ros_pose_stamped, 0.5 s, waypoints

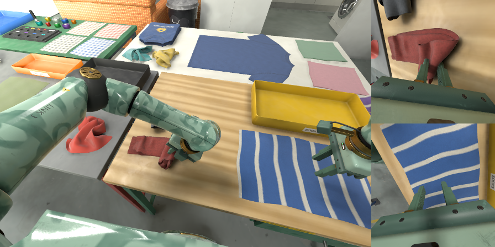R 377 -334 972, 5 7 -100, 99 -12 4, 40. L 391 102 873, 11 47 -88, -20 -85 -48, 21. Base. Head 10 52. Camera 127 13 1406, 61 11 -79, 17 -99 0
right_pose: {position: {x: 0.3767, y: -0.3340, z: 0.9724}, orientation: {x: -0.748, y: -0.662, z: -0.043, w: 0.010}}
right_gripper: {position: 0.0400}
left_pose: {position: {x: 0.3915, y: 0.1022, z: 0.8727}, orientation: {x: -0.962, y: 0.110, z: -0.030, w: 0.248}}
left_gripper: {position: 0.0214}
base: {forward: 0.0000, left: 0.0000, turn_left: 0.000}
head: {pan: 0.173, tilt: 0.907}

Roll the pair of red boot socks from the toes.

left_pose: {position: {x: 0.3919, y: 0.1048, z: 0.8716}, orientation: {x: -0.962, y: 0.110, z: -0.030, w: 0.249}}
left_gripper: {position: 0.0075}
base: {forward: -0.0001, left: -0.0001, turn_left: 0.000}
